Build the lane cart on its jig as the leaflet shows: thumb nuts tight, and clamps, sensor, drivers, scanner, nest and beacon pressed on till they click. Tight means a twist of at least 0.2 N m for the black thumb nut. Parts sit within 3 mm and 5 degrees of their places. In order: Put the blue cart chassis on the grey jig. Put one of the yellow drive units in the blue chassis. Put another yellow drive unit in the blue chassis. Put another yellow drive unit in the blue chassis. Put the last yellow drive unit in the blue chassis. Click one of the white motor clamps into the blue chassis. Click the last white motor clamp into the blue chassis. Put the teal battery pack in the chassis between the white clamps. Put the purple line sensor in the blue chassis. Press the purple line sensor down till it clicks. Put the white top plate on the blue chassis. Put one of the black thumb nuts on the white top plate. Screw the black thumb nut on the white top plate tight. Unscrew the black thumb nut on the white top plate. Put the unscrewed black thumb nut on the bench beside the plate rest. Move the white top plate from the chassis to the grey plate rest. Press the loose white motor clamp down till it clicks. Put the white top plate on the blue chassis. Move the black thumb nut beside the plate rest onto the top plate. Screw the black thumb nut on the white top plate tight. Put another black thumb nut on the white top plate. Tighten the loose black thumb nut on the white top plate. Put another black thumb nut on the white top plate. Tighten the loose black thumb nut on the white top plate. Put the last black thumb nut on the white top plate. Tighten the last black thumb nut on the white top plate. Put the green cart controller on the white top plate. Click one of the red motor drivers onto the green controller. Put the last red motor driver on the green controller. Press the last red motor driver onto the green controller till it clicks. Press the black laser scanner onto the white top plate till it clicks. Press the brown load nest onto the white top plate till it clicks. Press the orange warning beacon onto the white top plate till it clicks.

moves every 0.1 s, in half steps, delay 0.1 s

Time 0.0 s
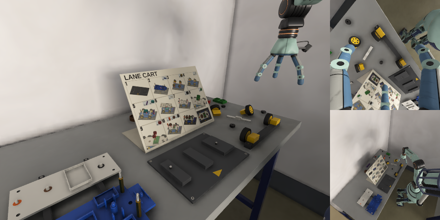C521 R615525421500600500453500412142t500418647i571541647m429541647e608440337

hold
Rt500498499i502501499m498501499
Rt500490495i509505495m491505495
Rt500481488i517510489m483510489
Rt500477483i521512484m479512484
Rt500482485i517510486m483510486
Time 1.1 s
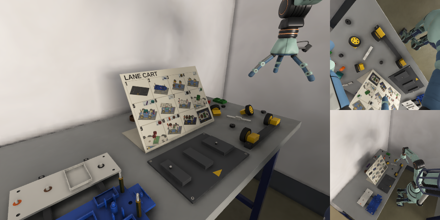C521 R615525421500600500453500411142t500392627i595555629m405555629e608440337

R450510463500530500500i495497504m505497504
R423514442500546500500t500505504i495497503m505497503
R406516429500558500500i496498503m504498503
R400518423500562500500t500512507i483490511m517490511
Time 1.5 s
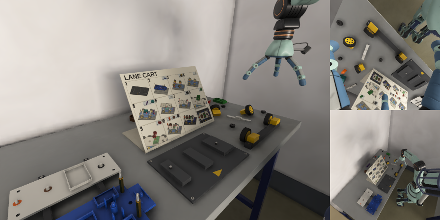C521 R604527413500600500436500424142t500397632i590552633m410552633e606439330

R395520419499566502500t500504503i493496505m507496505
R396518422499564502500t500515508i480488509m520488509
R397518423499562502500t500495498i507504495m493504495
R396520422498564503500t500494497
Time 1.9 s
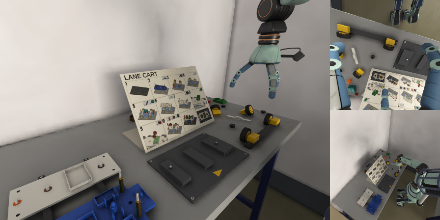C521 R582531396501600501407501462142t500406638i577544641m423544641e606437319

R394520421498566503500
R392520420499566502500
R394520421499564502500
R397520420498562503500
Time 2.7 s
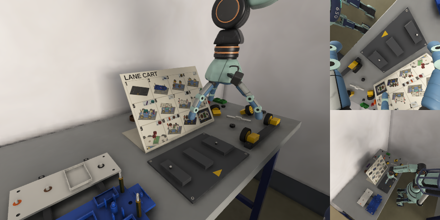C521 R534540360501600501421500561142t500400635i586550635m414550635e600439322

R396520422499564502500
R394520421499564502500
R394522421498564503500
R392522420498566503500
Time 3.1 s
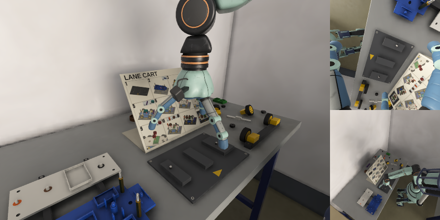C521 R515544345501600501453500588142t500400635i586550635m414550635e589442324

R394520421499564502500
R396520422499562502500
R394522421499564502500
R392522420499566502500
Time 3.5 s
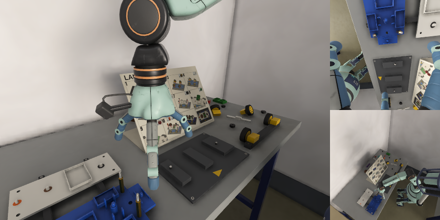C521 R489548325501600500506500600142t500400635i586550635m414550635e565455320

R396522422501562503500
R394522421501564503500
R397524423499564502500
R411524435498556503500
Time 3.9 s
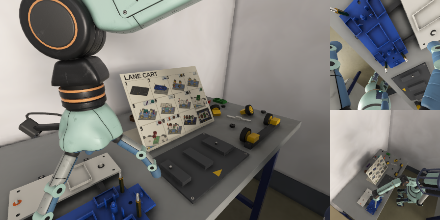C521 R469552310501600501547499588142t500400635i586550635m414550635e552467314

R429524448501544503500
R454522468501530503500
R477518485499518502500
R492508495499508502500
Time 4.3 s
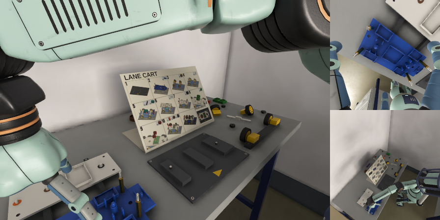C521 R454557298501600500574499567142t500400635i586550635m414550635e539485308

hold
hold
hold
hold
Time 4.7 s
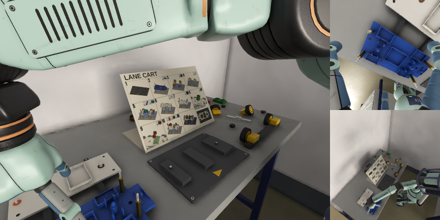C521 R453558297500600500576500565142t500400635i586550635m414550635e538486307

R496522502
R495546504
R494566506
R494572506
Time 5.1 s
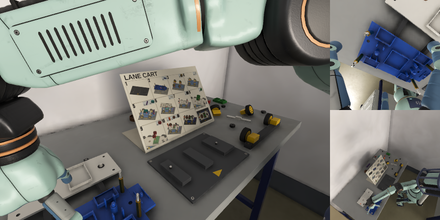C521 R452564298500600500576500565142t500400635i586550635m414550635e537488307

R495568504
R496550502
R499532502
R500520500
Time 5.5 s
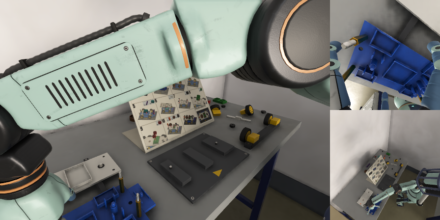C521 R451578299500600500576500565142t500400635i586550635m414550635e535494308

R500510500
hold
hold
hold
Rt500509507i490494509m510494509
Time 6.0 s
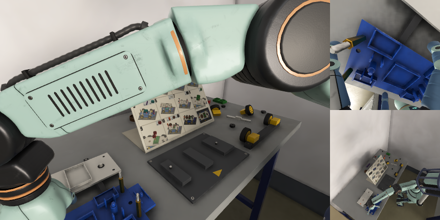C521 R451580299500600500576500565142t500400635i586550635m414550635e534495308

Rt500519512i481489511m519489511
Rt500516510i481489510m519489510
Ri488493505m512493505
Rt500504502i493496502m513493504
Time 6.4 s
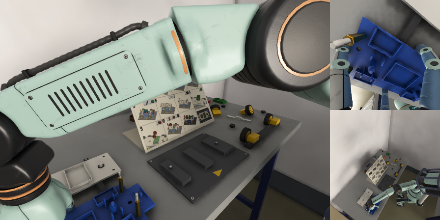C521 R451579299500600500576500565142t500415645i571541645m428541644e534495308

Ri489495503m519490505
Rt500504501i485493504m523489506
Rt500507502i480492505m525488506
Rt500511504i476492506m525489506
Rt500514505i474493506m526490506
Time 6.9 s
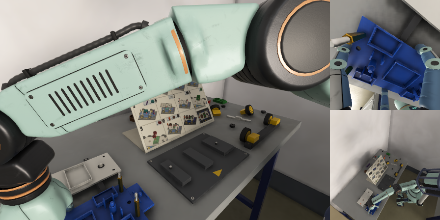C521 R451579299500600500576500565142t500415645i571539645m430539645e534495308

Rt500517506i473495505m526491505
hold
R503498502
R514484512t500501501i495497502m506497503
R526468522i493493503m511495504
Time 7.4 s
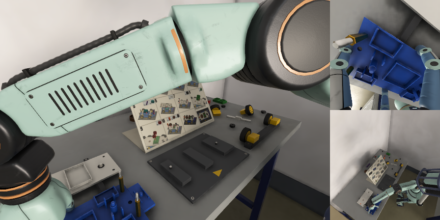C521 R451579299500600500576501565142t500418646i569541645m429540645e534494308

R546464540i489490504m515493505
R560470554t500505501i484489505m520492505
R556482549t500508503i479490506m523492505
R544492539t500512504i473492506m524493505
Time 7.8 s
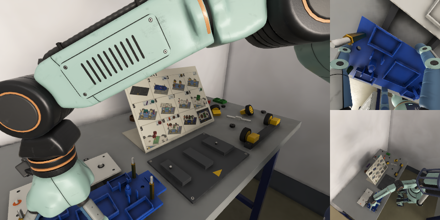C521 R460574307499600500576501565142t500414645i572537645m431539646e541480313

R548496543
R564494556
R581494570
R590494578
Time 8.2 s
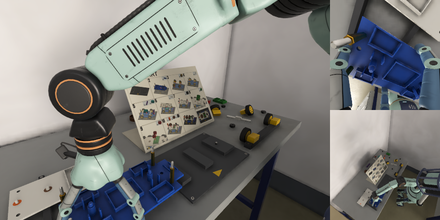C521 R472573317499600500576501565142t500416646i571538645m430539646e549470318

R594494583
R594494583
R592494582
R594494583
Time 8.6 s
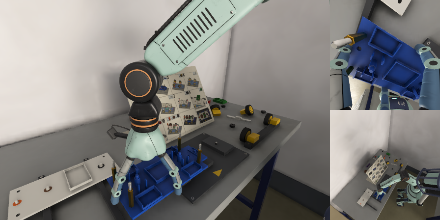C521 R492572335499600499576501565142t500416646i571538645m430539646e562458326

R594494583
R588494577
R573498564
R553504547
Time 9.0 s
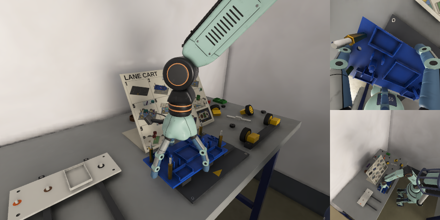C521 R512571353499600499576502565142t500416646i571538645m430539646e574451331

R527512525
R507516507
R502512501
R500502500502500497500
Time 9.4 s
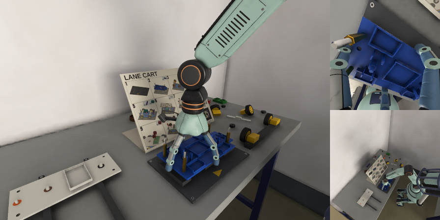C521 R519574359499600499576501565142t500416646i571538645m430539646e576451334

hold
hold
hold
hold
hold
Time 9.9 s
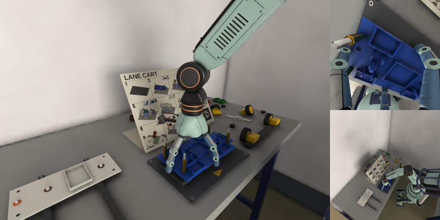C521 R519575359500600500576500565142t500416646i571538645m430539646e575451334

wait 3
R500500500499500497500
R500504500
R499506502
R500508500
R500508500
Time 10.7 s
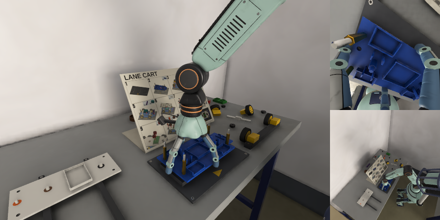C521 R519576359501600499576500565142t500416646i571538645m430539646e574452334

R500508500
R500510500
R500510500
hold
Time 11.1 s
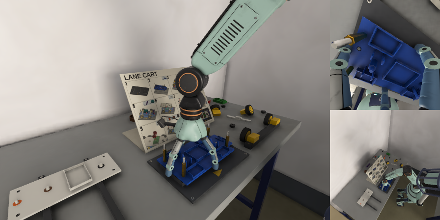C521 R519578359501600499576500565142t500416646i571538645m430539646e573453335

R500498500t500503501i494500501m505499501
Rt500504502i490500502m508498501
Rt500506503i485500503m512497502
Rt500508503i480497504m516495503
Rt500510504i476495505m521494505
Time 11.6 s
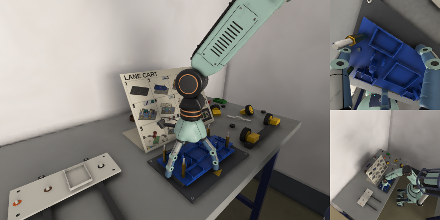C521 R519579359501600499576500565142t500417646i570541645m429540644e572453335

Rt500511503i473493505m525492505
R503500499t500508503i481493505m518493505
Rt500502501i493498502m506498502
Rt500498499i501501500m499501500
Rt500497498i503502500m497502500
R500498500t500495497i504503500m496503500
Rt500488492i510507494m489507494
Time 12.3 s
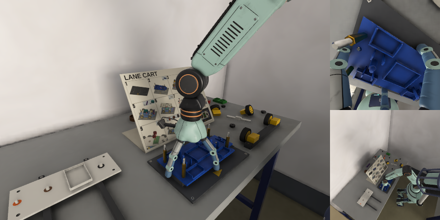C521 R519579359501600500576499565142t500414645i574542644m427541644e573453335

Rt500493495i507505495m493505495
Rt500498499i504503497m496503497
Rt500502501i500500499
Ri499499500m501500500
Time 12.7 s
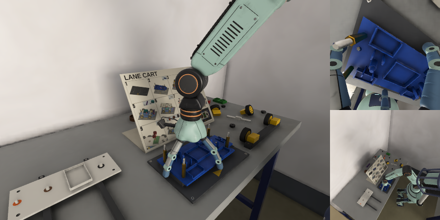C521 R519578359501600500576499565142t500407640i581547640m419546640e572453335

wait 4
R500498500
R500496500
R500490500
R500470500
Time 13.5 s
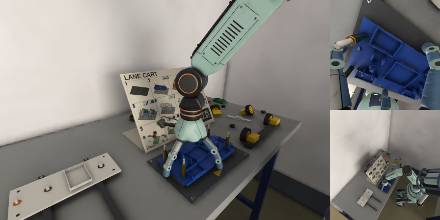C521 R519578359501600500576499565142t500408640i579546640m420546640e573453335

R500448500
R500438500
R499440502
R499464502
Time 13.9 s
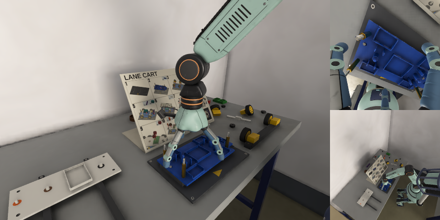C521 R519568359501600500576499565142t500408640i579546640m420546640e578449332

R500488500
hold
hold
R510478507500484500500t500511506i492495506m509495506
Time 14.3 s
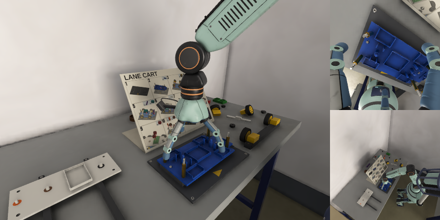C521 R519564359501600500576499565142t500408640i579546640m420546640e580447331

R522456517499466502500
R549458535497450501500t500510505i491495506m509495506
R570470546498440499500t500506502i490495503m508495503
R562484541500450500500t500505501i490495501m511493501
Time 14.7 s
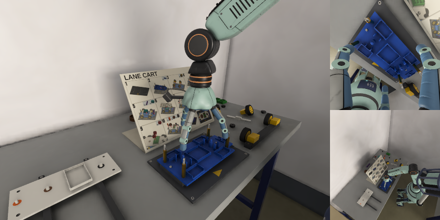C521 R529555366501600499549500587142t500420647i569540647m430540647e589443330

R550494533500462500500t500505500i490494500m510494500
R557500537501458498500t500506499i491494499m509495499
R575500549501448498500t500509500i491494500m510495500
R594500561500436500500t500509500i490494500m510494500
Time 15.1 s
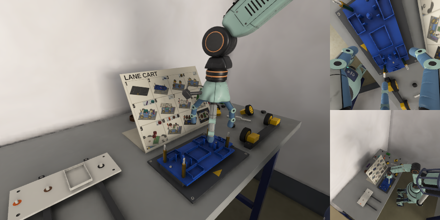C521 R540555374501600500522500598122t500427647i558533647m442533647e593442329

R604500568498428499500t500509500i490494500m511494500
R609500571498424499500t500508500i490494500m510494500
R609500571501424498500t500508500i490494500m510494500
R597500564501432498500t500508500i490494500m510494500
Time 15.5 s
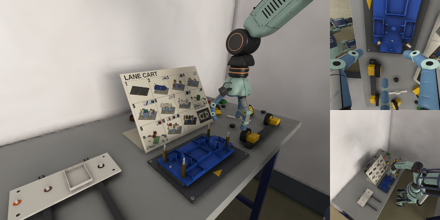C521 R563555389500600499468501595096t500438647i546526647m455526647e599440330

R575500549501446498500t500509500i490494500m510494500
R551500536501462498500t500509500i489494500m510494500
R529500521501480498500t500509500i489494500m510494500
R513500509501492498500t500511500i495498500m505498500
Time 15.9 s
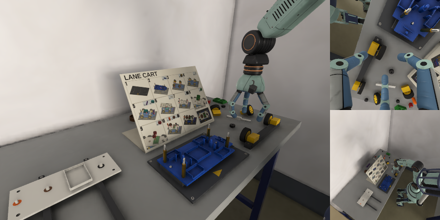C521 R577554398500600499437501578070t500449647i534519647m466519647e601440333

Rt500512500i495498500m505498500
Rt500512500
Rt500504499i494496498m506496498
Rt500515496i480488492m520488492
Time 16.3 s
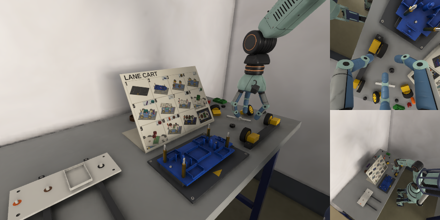C521 R578554399501600500435501576052t500463647i528517647m472517647e601440333

Rt500505499i495497499m505497499
Rt500514496i488493495m512493495
Rt500496502i511507504m489506504
R500504500i511506503
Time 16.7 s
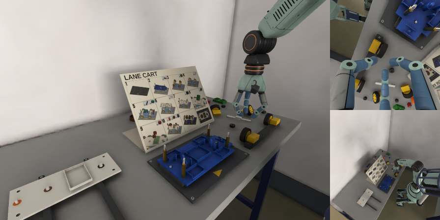C521 R578554399501600500436501576025t500475644i515509642m485509642e601440333

R501526498
R501550496499500497500t500498501
R501560496
R502560497
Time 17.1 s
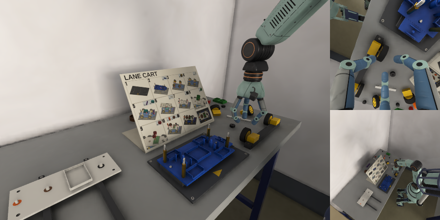C521 R578562398502600499436502576047t500468647i527516646m473515646e599442336

R503542499
R501526498
hold
R500502500
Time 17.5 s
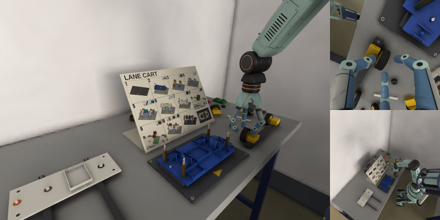C521 R579570398502600499436502576047t500468647i528516646m473516647e597444342

hold
hold
Rt500513500i489494501m512493501
hold
Ri488493500m512493500
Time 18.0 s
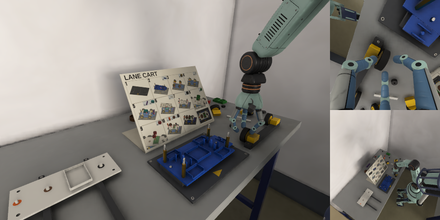C521 R579570398502600499436502576036t500475647i524513647m478513648e596444342

Rt500505500i492496500
Rt500505499i491494498m508495497
Rt500506498i489492497m509493496
Rt500507497i489490495m510492495
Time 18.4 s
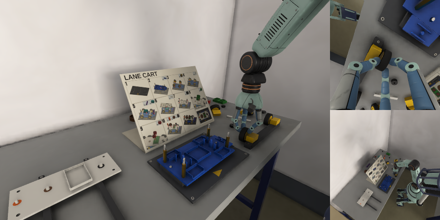C521 R579570398502600499436502576020t500479648i514510648m486509647e596444342

Rt500509495i491489494m508491494
Rt500511494i494490494m505491495
Rt500513493i498490494m501492496
hold
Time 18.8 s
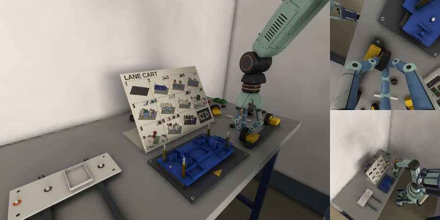C521 R579570398502600499436502576014t500478647i509507646m490507645e596444342

hold
R496476499
R486448496
R460428488498500499500
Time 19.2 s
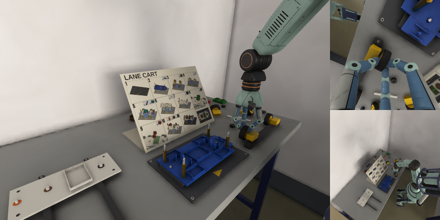C521 R578567398502600499436502576015t500478647i510507644m490507644e597444341

R437424480
R432442479
R441464480
R444474483
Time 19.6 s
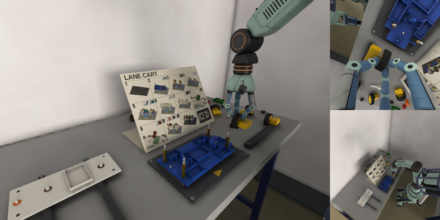C521 R564552393503600499436503576015t500478647i510507644m490507644e598441332

R438476481497500501500
R418478475
R395478467498498499500
R379486462
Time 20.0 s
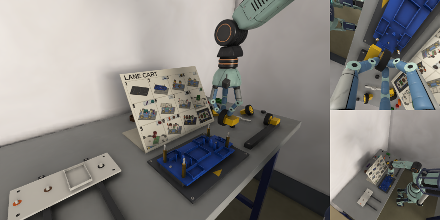C521 R547547387504600498435504576015t500478647i510507644m490507644e594442332

R376498459497500501500
R381514463
R381528463497500501500
R384540462
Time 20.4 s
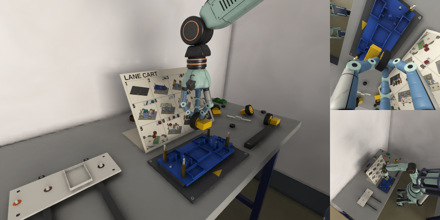C521 R523548380505600497435505576015t500478647i510507644m490507644e585446335

R388550463497500501500
R412556471
R438556481
R468544491
